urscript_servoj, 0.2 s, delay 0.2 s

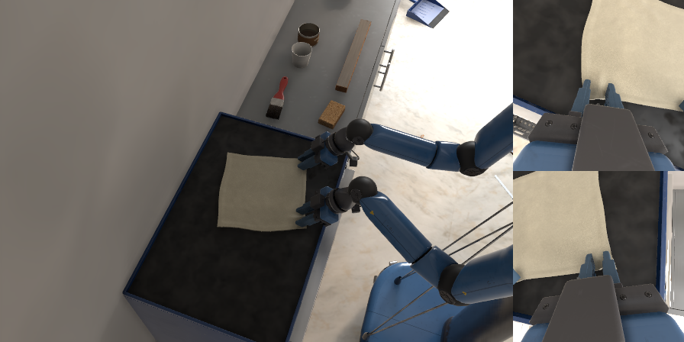R joints -7 7 94 7 -61 -10, 615 -128 981, 63 18 -76, 27 -96 0, 18. L joints -30 7 95 -29 -73 47, 562 57 981, 63 17 -76, 27 -96 0, 30. Torso joints 815. Camera 456 708 2212, 19 -51 -84, -94 -35 0
servoj([-0.1180, 0.1242, 1.6420, 0.1204, -1.0678, -0.1762]) # right
rq_move(205) # right
servoj([-0.5205, 0.1145, 1.6551, -0.5051, -1.2684, 0.8237]) # left
rq_move(173) # left
set_torso([0.815])

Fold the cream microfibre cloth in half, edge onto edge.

servoj([-0.1249, 0.1287, 1.6268, 0.1132, -1.0691, -0.1693]) # right
rq_move(240) # right
servoj([-0.5195, 0.1252, 1.6354, -0.4990, -1.2724, 0.8205]) # left
rq_move(228) # left
set_torso([0.814])
